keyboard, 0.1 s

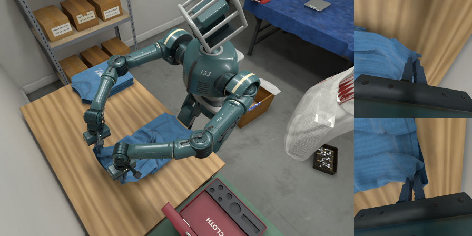R -376 954 544, -11 98 -15, -75 -18 -64, 7. L -243 956 389, -16 98 -9, -74 -18 -65, 5. Base. Camera 1871, 0 80 60, 100 0 0

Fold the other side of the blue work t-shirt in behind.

R> r3 L> a1 r2 z2
